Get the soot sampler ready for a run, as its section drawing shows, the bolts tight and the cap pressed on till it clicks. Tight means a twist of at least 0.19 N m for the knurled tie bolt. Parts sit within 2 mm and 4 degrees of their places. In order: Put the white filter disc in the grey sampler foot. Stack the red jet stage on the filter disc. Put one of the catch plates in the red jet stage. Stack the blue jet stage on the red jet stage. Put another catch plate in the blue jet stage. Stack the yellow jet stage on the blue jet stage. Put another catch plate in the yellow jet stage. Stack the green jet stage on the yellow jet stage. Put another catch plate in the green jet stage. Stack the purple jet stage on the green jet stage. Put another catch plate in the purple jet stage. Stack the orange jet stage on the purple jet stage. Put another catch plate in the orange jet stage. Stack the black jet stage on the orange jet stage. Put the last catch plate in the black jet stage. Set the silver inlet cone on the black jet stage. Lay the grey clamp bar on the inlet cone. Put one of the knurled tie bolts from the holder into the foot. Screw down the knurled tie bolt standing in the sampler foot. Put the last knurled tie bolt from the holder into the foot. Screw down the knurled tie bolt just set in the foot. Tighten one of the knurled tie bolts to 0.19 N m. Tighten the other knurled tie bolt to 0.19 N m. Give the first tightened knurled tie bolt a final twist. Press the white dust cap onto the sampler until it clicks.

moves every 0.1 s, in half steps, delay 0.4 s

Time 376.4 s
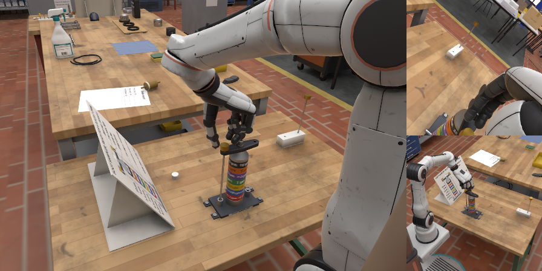C533 R516615425501600499582500557033t521539677i534594678m509594678r486557594l470556584e549516324

R502498499500464500500
R501498497500462500500
R501496497501462502500
R504498498501464502500
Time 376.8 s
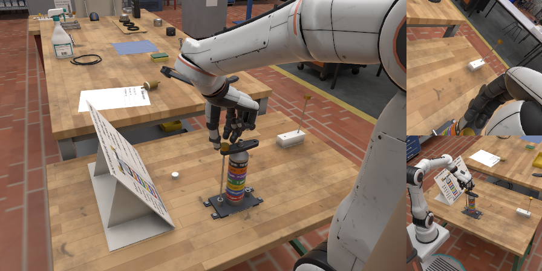C533 R515615424500600499562500578033t521539677i534594678m509594678r486557594l470556584e555516317

R504498498501464502500
R502498499501462502500
R503496496501462502500
R503498496501464502500
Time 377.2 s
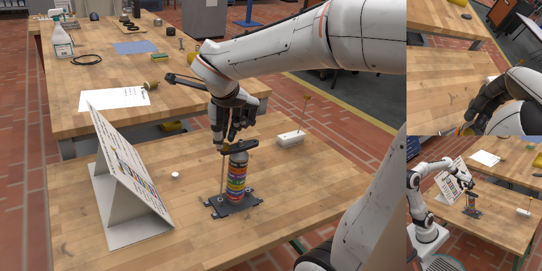C533 R515615424501600499537501593033t521539677i534594678m509594678r486557594l470556584e559516310

R501498497501464502500
R502500499501464502500
R504498498501464502500
R504498498501464502500
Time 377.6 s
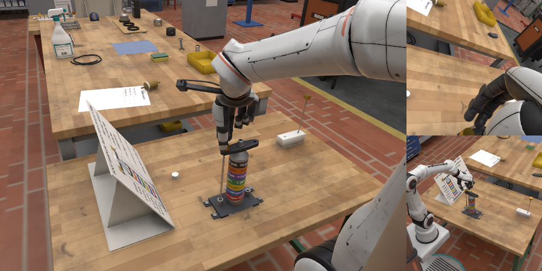C533 R515615423501600499509501600033t521539677i534594678m509594678r486557594l470556584e562517304

R504498498501464502500
R504500498498464501500
R502500499498464501500
R502500499499462503500
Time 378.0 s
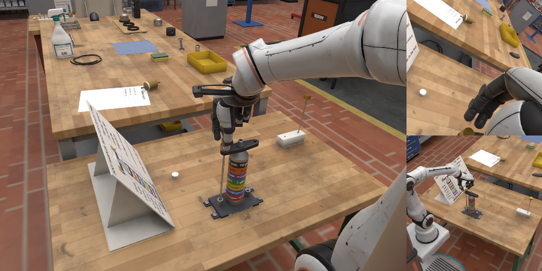C533 R516615422501600500481500598033t521539677i534594678m509594678r486557594l470556584e561517301

R502500499499462503500
R502498499499462503500
R502500499499462503500
R501502497498462501500
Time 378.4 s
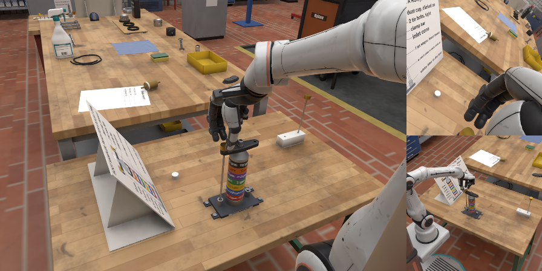C533 R517615422502600500455500589033t521539677i534594678m509594678r486557594l470556584e559517301

R501506497498462501500
R502506499498464501500
R504506500498464501500
R502506499496462502500
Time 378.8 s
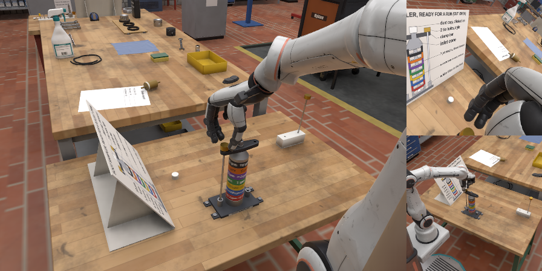C533 R517615422501600501431500572033t521539677i534594678m509594678r486557594l470556584e557516305

R502506499496462502500
R502506499498462501500
R504506498498464501500
R504506498498470501500
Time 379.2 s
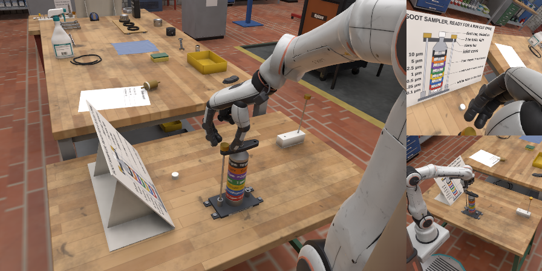C533 R518616421501600501414500550033t521539677i534594678m509594678r486557594l470556584e556516313

R502504499497478499500
R500500500497488499500
hold
R502500499500500500500
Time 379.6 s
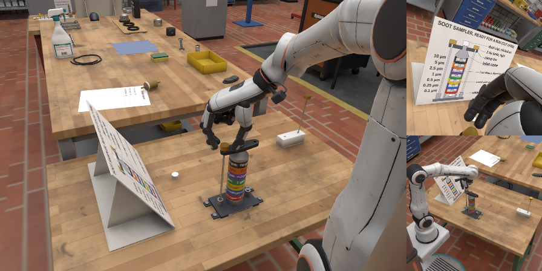C533 R519618421500600501403500525033t521539677i534594678m509594678r486557594l470556584e555516322

hold
Rt500503500i500498500m500497500
Rt500506500i500495500m500495500
Rm500495500
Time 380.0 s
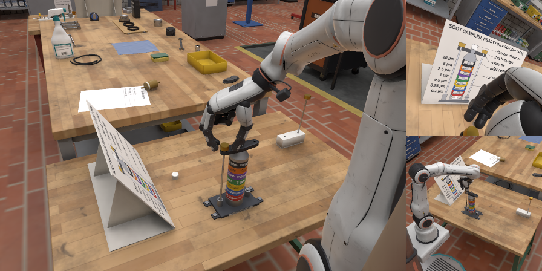C533 R519618422500600500401500517033t521539677i534594678m509594678r486557594l470556584e555516327

Rt500505500i500495500m500494500
Rt500505500i500495500m500499500
Rt500505500i500495500
Rt500501500i500495500
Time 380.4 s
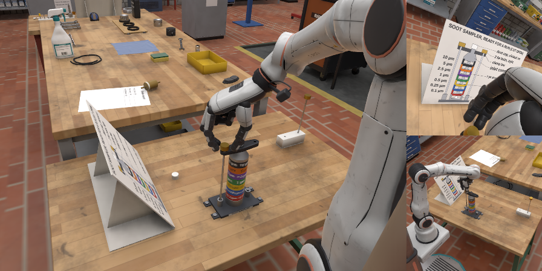C533 R519618422500600500401500517026t521543677i534591678m509590678r486557594l470556584e555516327

Ri500495500m500500499
Rt500499499i500495500
Ri500494500
Rt500509498i499497499m500495499r500500499l501500499
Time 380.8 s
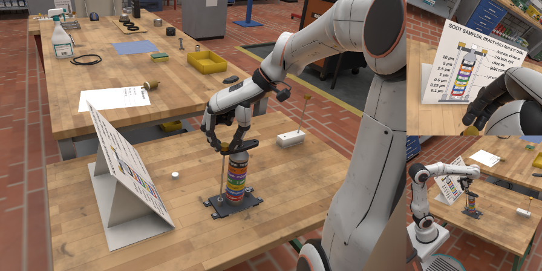C533 R519618422500600500401500517018t522548677i534585678m509590679r486557594l470556584e555516327

Rt501516496i498495497m500492497r500500496l501500496
R502498499500508500500t502520495i498493497m499491497
R500498500500516500500t502518495i498492497r500500496l501501496
R497498499500526500500t501517495r500500496l501501496
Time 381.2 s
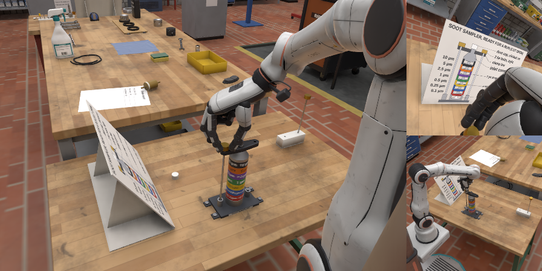C533 R519618422500600500401500517017t521546677i534580679m509590678r486557594l470556584e555516327

R497498499500534500500t501519494i498492497m500490496r500500496
R498498501503538501500t501522492i498491496m500489495r500501496l500500497
R498498501503538501500t502524491i498490496m500488495r499501496l500500497
R498496501502538499500r499501496l500501497
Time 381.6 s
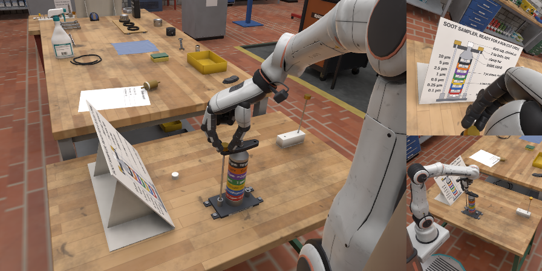C533 R519618421500600500403500525013t522550677i534580678m508589678r486557589l470556580e555516325

R499496503502538499500t501524492i498491497r499501496l500501497
R499496503503536501500r500501497
R499496503503536501500r500502497l500501498
R499498503502538499500
